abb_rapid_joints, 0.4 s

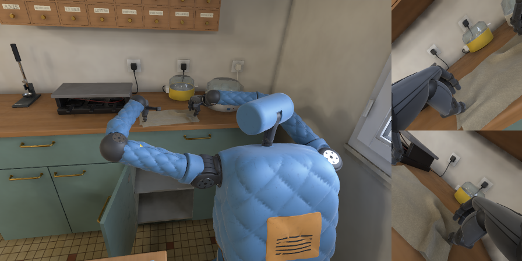R joints 139 -14 -93 68 63 -68 74, 667 213 909, 33 11 -94, 89 29 34, 30, tips 17 24 124, 26 70 125, 6 70 124, -15 70 121. L joints 37 114 -4 109 93 -38 27, 626 478 911, 35 0 -94, -94 0 -35, 30, tips 17 -23 124, 26 -70 125, 6 -70 125, -15 -70 121. Torso joints 69. Camera -451 408 1462, 84 -16 -51, -16 -99 5
T_ROB_R: MoveAbsJ [139.0,-13.7,-93.3,68.2,63.0,-68.2,74.2], vmax, fine, tool0;
T_ROB_R: g_MoveTo 29.7;
T_ROB_R: Set_thumb [16.8,23.7,123.5];
T_ROB_R: Set_index [25.6,70.1,124.6];
T_ROB_R: Set_middle [5.6,69.7,124.5];
T_ROB_R: Set_ring [-14.6,69.8,121.5];
T_ROB_L: MoveAbsJ [36.6,113.6,-4.3,109.1,92.7,-37.7,26.6], vmax, fine, tool0;
T_ROB_L: g_MoveTo 30.3;
T_ROB_L: Set_thumb [17.2,-23.1,123.8];
T_ROB_L: Set_index [25.6,-69.9,124.9];
T_ROB_L: Set_middle [5.6,-69.9,125.0];
T_ROB_L: Set_ring [-14.7,-70.3,121.0];
Set_torso [69.4];

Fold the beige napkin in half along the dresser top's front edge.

T_ROB_R: MoveAbsJ [137.1,-13.7,-92.2,68.3,61.1,-69.1,74.0], vmax, fine, tool0;
T_ROB_R: g_MoveTo 29.5;
T_ROB_R: Set_thumb [16.9,23.8,123.5];
T_ROB_R: Set_index [25.6,70.2,124.6];
T_ROB_R: Set_middle [5.6,69.8,124.5];
T_ROB_R: Set_ring [-14.8,69.8,121.4];
T_ROB_L: MoveAbsJ [36.5,113.8,-5.6,109.6,91.8,-36.4,27.3], vmax, fine, tool0;
T_ROB_L: g_MoveTo 30.6;
T_ROB_L: Set_thumb [17.1,-22.9,123.8];
T_ROB_L: Set_index [26.0,-69.4,124.9];
T_ROB_L: Set_ring [-14.2,-70.4,121.0];
Set_torso [71.6];
